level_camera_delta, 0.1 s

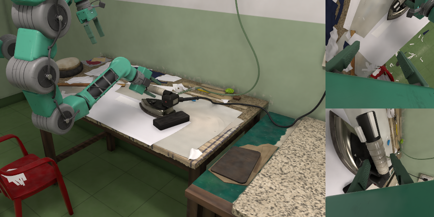R -28 551 1304, 61 62 50, 40 -78 48, 53. L -306 333 1424, 33 94 1, -14 6 -99, 104. Camera 1449, 0 44 90, 100 0 0

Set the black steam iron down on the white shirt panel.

R511511508500500500500 L500500500
